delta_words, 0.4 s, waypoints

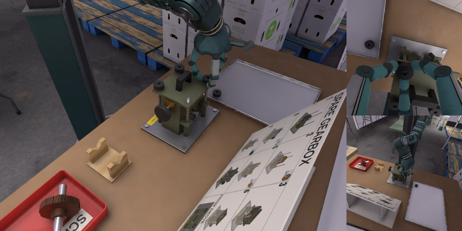R 104 408 566, 0 100 0, -79 0 -62, 27, tips 0 -22 153, 20 12 153, -18 11 153. Base. Camera 571, 1 70 71, 100 -1 0

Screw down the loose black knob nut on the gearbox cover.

R down 1 cw 7 close 18t500520490i477486486m522487486 B500500500
